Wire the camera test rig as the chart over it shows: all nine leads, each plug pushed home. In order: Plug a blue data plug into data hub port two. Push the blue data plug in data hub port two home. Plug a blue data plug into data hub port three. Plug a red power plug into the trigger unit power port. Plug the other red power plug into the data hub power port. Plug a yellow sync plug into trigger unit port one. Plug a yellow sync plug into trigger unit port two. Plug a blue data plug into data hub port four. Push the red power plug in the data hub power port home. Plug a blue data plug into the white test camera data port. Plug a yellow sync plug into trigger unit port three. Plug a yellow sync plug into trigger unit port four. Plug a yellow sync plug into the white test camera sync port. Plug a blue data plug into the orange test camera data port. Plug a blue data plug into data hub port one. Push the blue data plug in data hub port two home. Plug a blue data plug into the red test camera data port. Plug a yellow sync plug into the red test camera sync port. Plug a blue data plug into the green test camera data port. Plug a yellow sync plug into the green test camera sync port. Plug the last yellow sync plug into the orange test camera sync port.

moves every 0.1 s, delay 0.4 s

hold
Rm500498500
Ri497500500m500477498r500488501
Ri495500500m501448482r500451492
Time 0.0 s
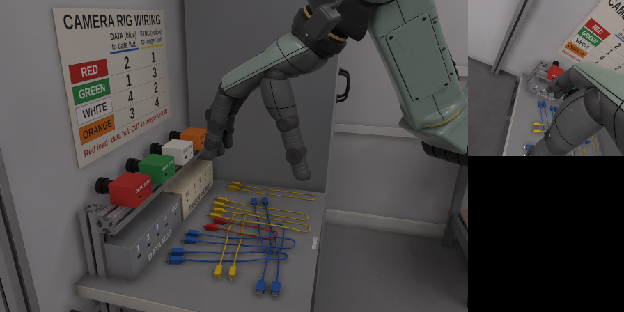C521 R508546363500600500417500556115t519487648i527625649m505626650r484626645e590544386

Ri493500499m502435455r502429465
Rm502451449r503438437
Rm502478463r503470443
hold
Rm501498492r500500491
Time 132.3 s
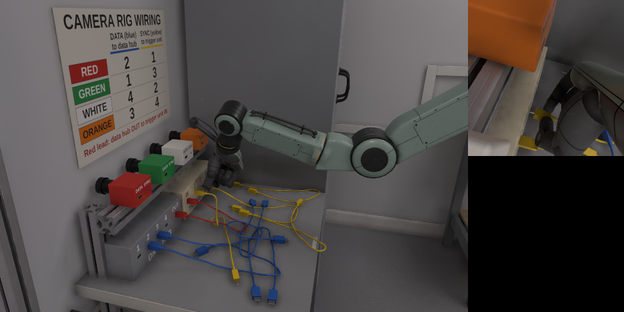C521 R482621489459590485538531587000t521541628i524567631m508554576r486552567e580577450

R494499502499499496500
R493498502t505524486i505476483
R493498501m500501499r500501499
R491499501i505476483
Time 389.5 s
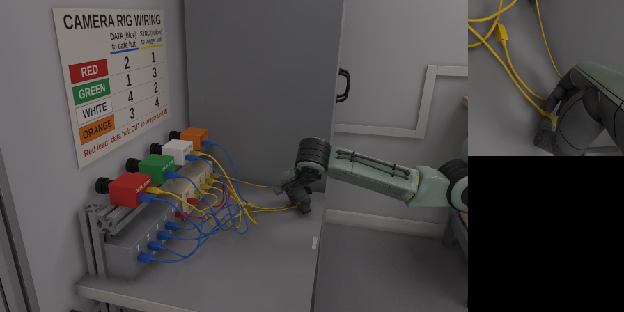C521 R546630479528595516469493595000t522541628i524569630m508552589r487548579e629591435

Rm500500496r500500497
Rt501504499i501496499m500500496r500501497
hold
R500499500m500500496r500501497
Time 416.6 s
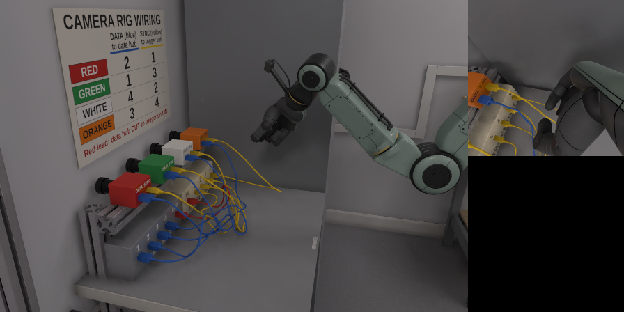C521 R514582484435575492527533591008t522537629i523576631m508553589r487548580e613583443

hold
hold
hold
hold
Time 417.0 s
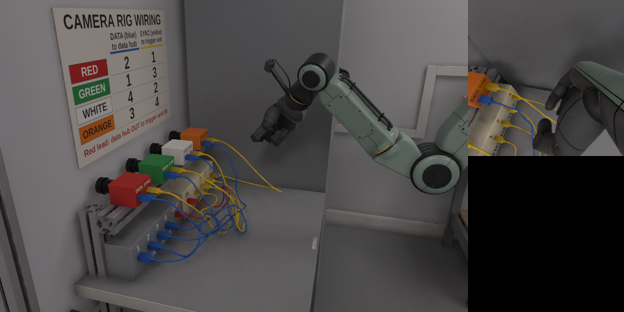C521 R514582484435575492527533591008t522537629i523576631m508553589r487548580e613583443

hold
hold
hold
hold
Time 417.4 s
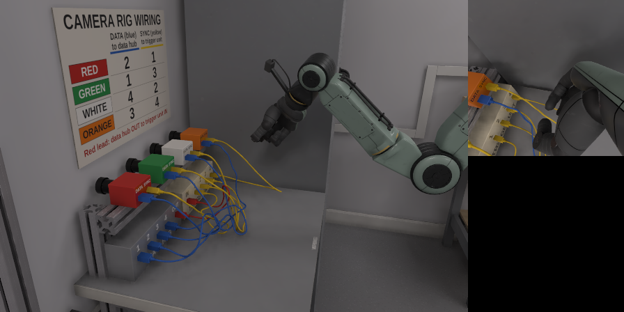C521 R514582484435575492527533591008t522537629i523576631m508553589r487548580e613583443

hold
hold
hold
hold
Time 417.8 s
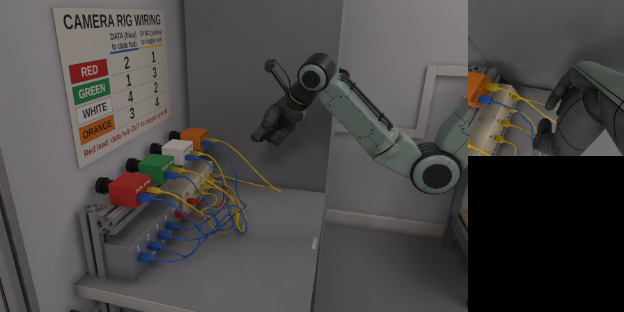C521 R514582484435575492527533591008t522538629i523576631m508553589r487548580e613583443

done
